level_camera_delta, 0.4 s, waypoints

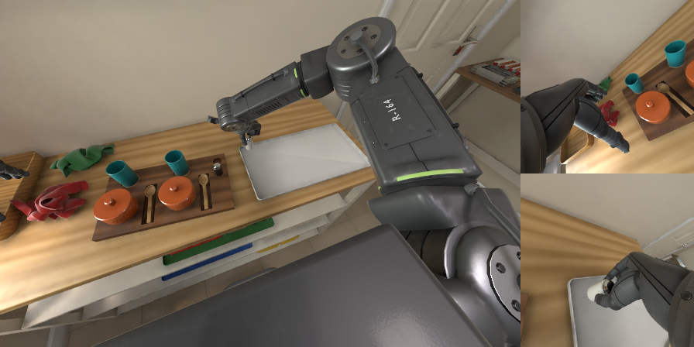R -45 459 474, 0 100 0, 43 0 90, 14, tips 13 20 104, 12 56 105, 5 38 53, -8 36 47, -18 35 43. L -477 294 157, 0 100 0, 34 0 -94, 81, tips 13 10 103, 18 -89 104, 3 -90 105, -11 -90 102, -24 -88 86. Base. Head -20 55. Camera 1404, 0 82 57, 100 0 0

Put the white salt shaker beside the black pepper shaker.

R407509465500500500486t501514496i502487496m500500500r500500500l500500500 L500500500 B500500500 E501500
